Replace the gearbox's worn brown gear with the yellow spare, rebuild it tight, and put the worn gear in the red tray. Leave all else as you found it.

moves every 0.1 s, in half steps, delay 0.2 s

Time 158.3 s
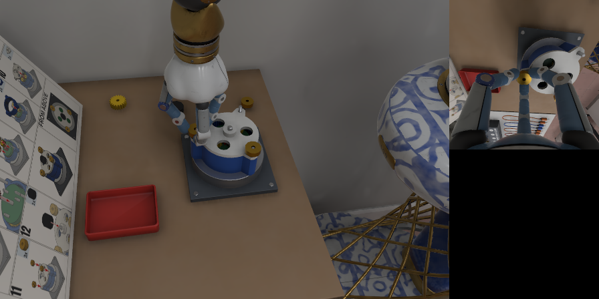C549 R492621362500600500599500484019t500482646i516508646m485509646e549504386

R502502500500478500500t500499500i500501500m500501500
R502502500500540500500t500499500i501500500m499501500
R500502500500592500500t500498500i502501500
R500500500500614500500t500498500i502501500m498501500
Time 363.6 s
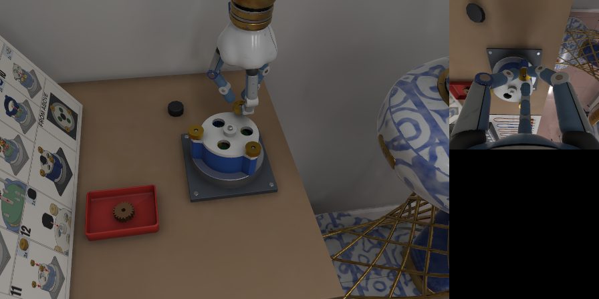C549 R511618378499600500595501468021t500482645i517504646m484513646e558499341

R422502550500444500500t500489501i509509501m491503501
R416524555500440502500t500492501i507507501m493502500
R420544553500438502500
R431558545500440502500m498500500
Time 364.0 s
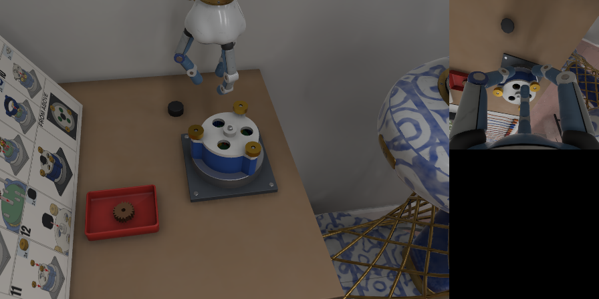C549 R497615387501600500600499505038t500472646i524512646m477515647e552502347

R445570536500444502500
R462564525500454502500i500501500
R480544512501470504500
R493526505499484504500
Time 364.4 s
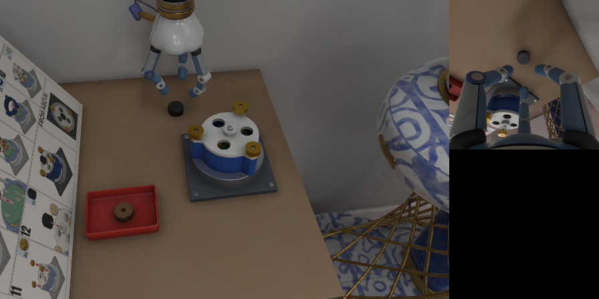C549 R483628396502600500588498547043t500471646i526514647m475515647e538515358

hold
hold
hold
hold
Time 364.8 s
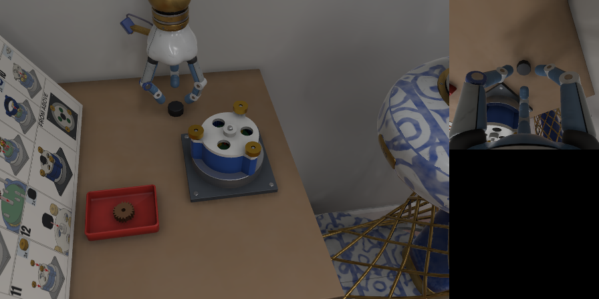C549 R481633398500600499583500556043t500471647i526515647m475515647e535520361

hold
R500516498502500500500
R500530498
R500532498
R502528500
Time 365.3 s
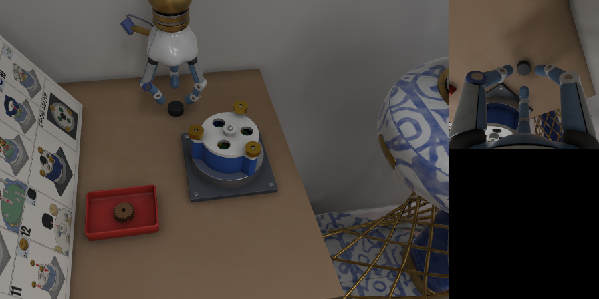C549 R481633398500600500583500556043t500471647i526515647m475515647e534520361

R502522502
R500514500
R500508500
hold
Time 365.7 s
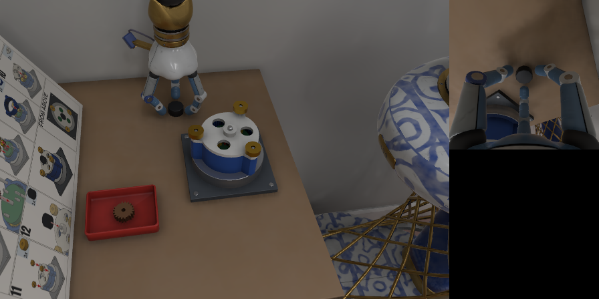C549 R481641397500600500583500556043t500471647i526515647m475515647e532524362

hold
Rt500503500i497498500m502498500
Rt500505500i495497500m504497500
Rm504497500
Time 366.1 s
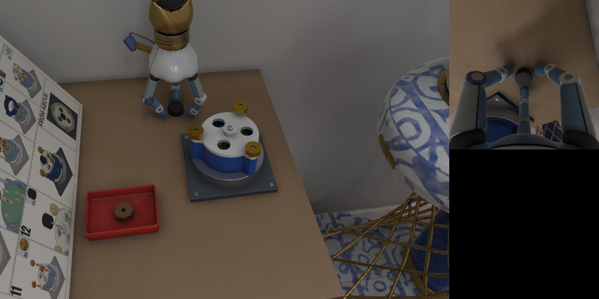C549 R481642397500600500583500556043t500471647i526515647m475515647e532525362

Rt500505500i495497500m505498500
Rt500505500i495497500m505498500
Rt500505500i495497500m505498500
Rt500501500i499499500m501499500
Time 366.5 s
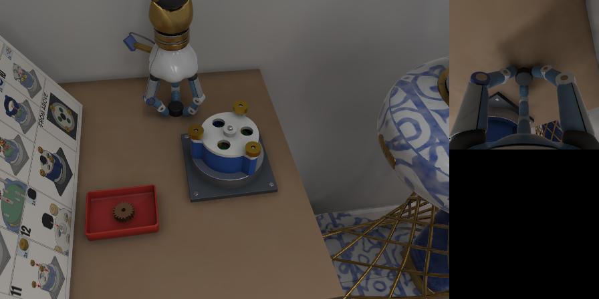C549 R481642397500600500583500556031t500477647i520511647m479512647e532525362

Rt500506497i491495496m508495496
Rt500512494i484491491m516491491
Rt500516492i479488487m521488488
Rm520489489
hold
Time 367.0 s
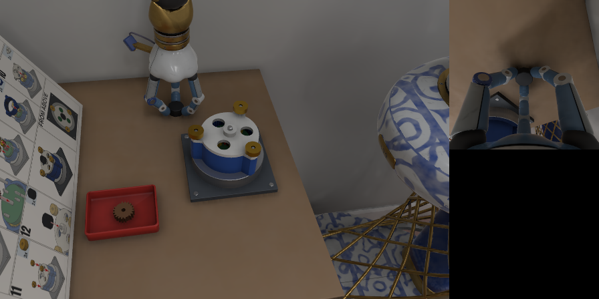C549 R481642397500600500583500556026t500479646i518510647m481511646e532525362

hold
R500476498500496500500
R502452498500492500500
R510430488500482500500
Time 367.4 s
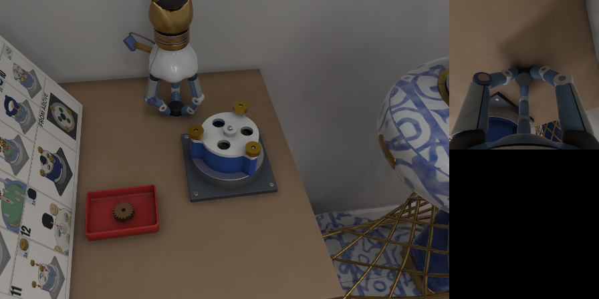C549 R481642397500600500583500556025t500480646i518510646m482510646e532525362

R519416478500472500500
R530416462500468500500
R542426448500468498500
R549444434500468498500
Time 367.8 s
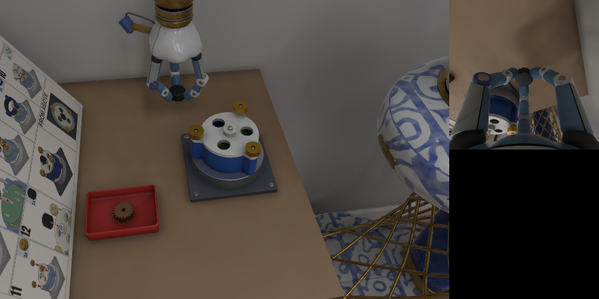C549 R483627395499600500575500567025t500480646i518510646m482510646e538514360

R556460427500468498500
R559476423500468498500
R561490420500468498500
R555504429502470498500
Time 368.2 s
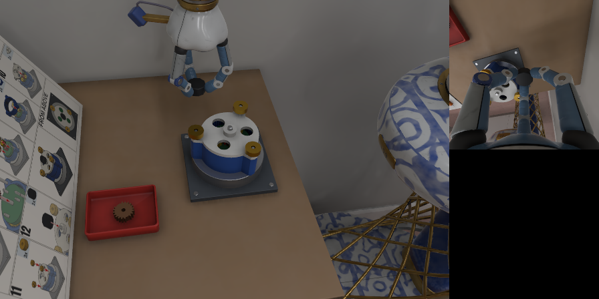C549 R493614381499600500556500583025t500480646i518510646m482510646e552500354

R543514446500476498500
R523518470500486498500
R508518488500494498500
R503512495
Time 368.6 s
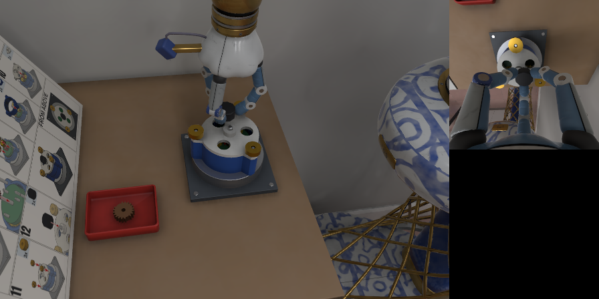C549 R505614366499600501537500593025t500480646i517510646m482510646e561493349

hold
hold
hold
hold
